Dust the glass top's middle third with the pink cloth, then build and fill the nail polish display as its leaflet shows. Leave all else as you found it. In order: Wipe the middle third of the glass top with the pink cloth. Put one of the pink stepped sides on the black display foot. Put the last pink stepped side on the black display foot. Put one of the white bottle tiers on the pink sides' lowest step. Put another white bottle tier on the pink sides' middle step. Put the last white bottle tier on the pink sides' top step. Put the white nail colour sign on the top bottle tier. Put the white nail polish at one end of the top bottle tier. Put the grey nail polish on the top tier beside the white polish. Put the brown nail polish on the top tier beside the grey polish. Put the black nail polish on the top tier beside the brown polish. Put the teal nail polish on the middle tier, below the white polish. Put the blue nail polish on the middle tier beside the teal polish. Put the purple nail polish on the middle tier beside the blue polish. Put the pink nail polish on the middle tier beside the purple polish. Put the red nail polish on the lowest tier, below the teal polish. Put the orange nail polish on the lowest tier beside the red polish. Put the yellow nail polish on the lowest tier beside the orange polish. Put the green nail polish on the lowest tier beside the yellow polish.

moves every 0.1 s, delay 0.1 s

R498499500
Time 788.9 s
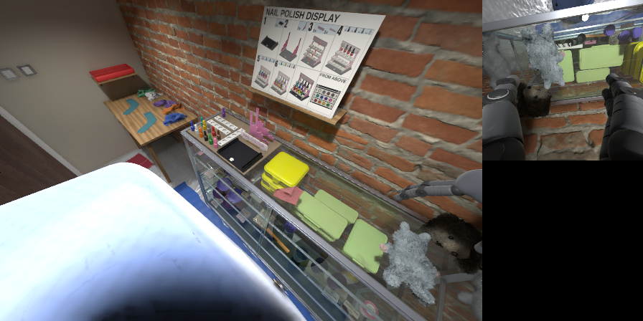C547 R636608296500600500444500583152t500408677i515590678m485590678e667505194 E556548

E491499
E467496
E434491
E400486
E375483
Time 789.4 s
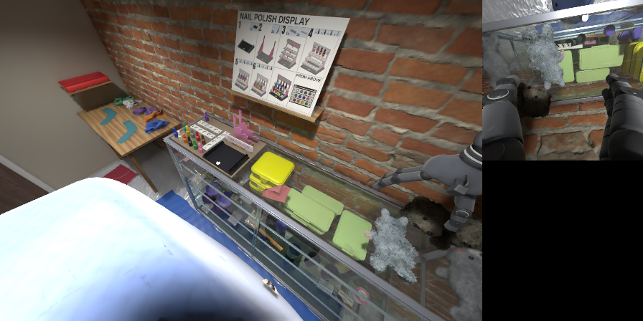C545 R612609330499600500423499564152t500408677i515590678m485590678e671506241 E540546

E361481
E363481
E378483
E407487
E444493
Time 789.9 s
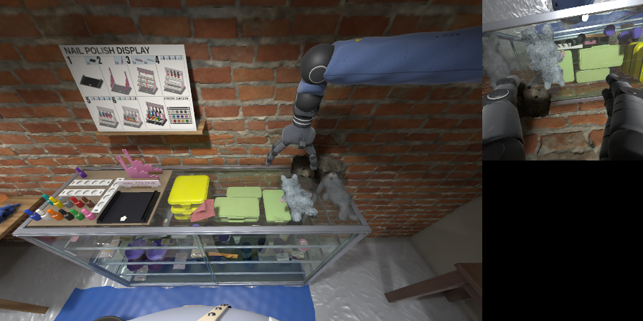C541 R535611375499600500400500509152t500408677i515590678m485590678e634508335 E505541

hold
hold
hold
hold
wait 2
B499500501
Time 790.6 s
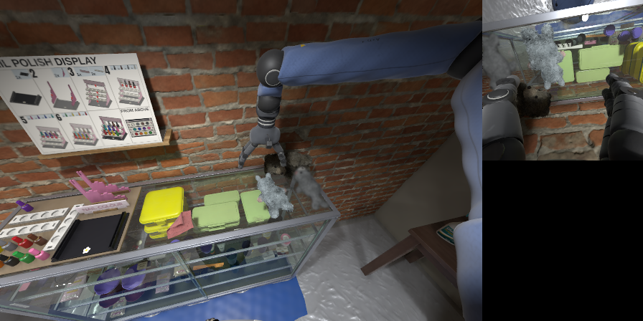C540 R522611378500600500400500499152t500408677i515590678m485590678e623508347 E500540

B495502508
B487505520
B478509533
B469512546
B462514556
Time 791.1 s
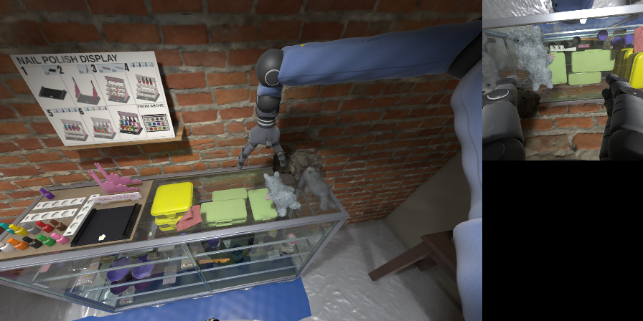C540 R521611377499600500400499499152t500408677i515590678m485590678e622508346 E500540

B455516565
B450518573
B448518577
B447518577
B447518577
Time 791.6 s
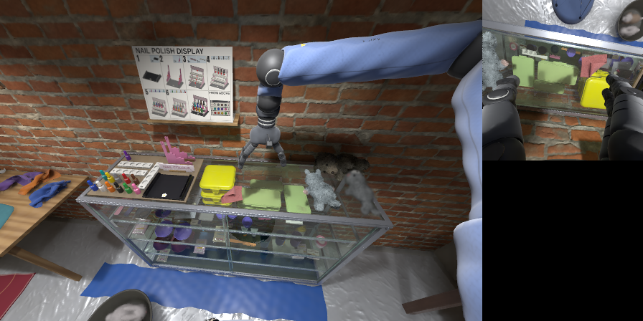C540 R522611377500600500400500499152t500408677i515590678m485590678e624508346 E500540

B451517573
B455516566
B460515558
B469512547
B477509535
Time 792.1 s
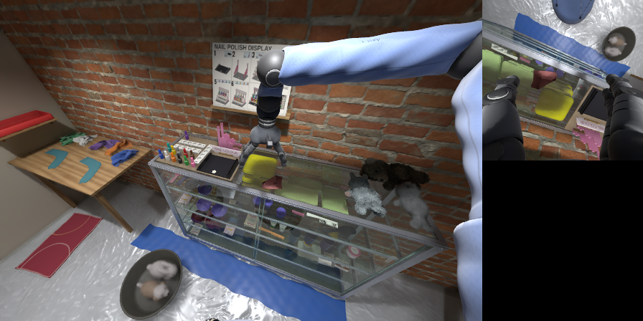C540 R523611378500600500400500499152t500408677i515590678m485590678e625508348 E500540

B485506521
B494502509
hold
hold
hold
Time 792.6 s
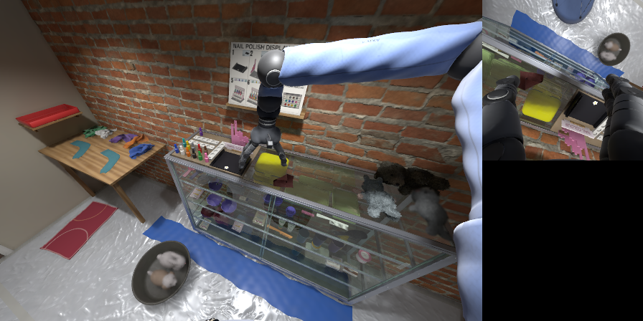C540 R522611378499600500400499500152t500408677i515590678m485590678e623508347 E500540

hold
hold
hold
hold
hold
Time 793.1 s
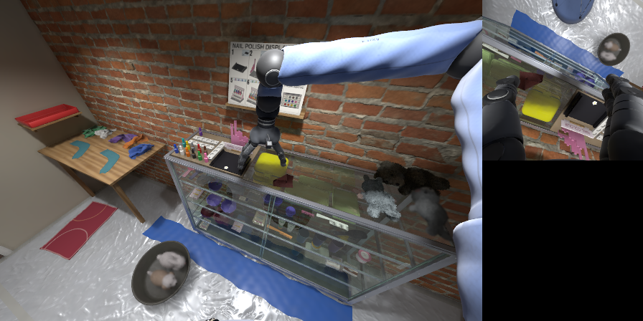C540 R522611378500600500400500499152t500408677i515590678m485590678e623508347 E500540

R505502502501495498500t500506500i500494500m500494500e499491497
R510506505502489496500t500512500i500488500m500488500e496480494
R517512509504482494500t500511500i500489500m500489500e493472491
R523518512505477493500t500510499i500490499m500490499e491468489
R528522514506474492500t500507499i500489499m500489499e493474491
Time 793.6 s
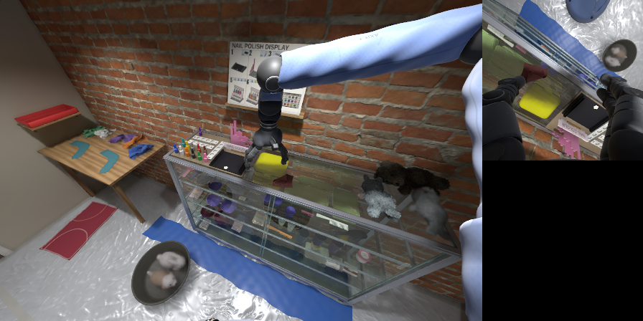C540 R529616382507600505403508475134t500421677i515577678m485577678e620497344 E500540

R531523515507473491500t500506500i500489500m500489500e499490495
R532525515507471490500t500506500i500488500m500488500e506504499
R533526515507471490500t500507500i500487500m500487500e511510499
R532526515507471491500t500508500i500488500m500488500e519519499
R531527515507472491500t500508500i500488500m500488500e524526499
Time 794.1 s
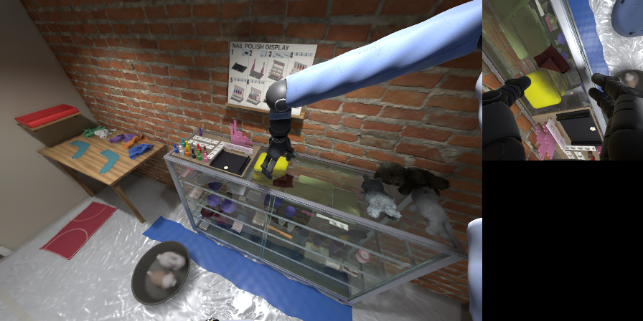C540 R548632393516596524435529430102t500433677i515557678m485557678e623497342 E500540

R529531515507474491500t500508500i500488500m500488500e523528500
R526535515506477492500t500509500i500488500m500488500
R519537513505483494500t500509500i500488500m500488500e525543502
R513536512504489497500t500510500i500488500m500488500e523548503
R508531509502495499500t500510500i500488500m500488500
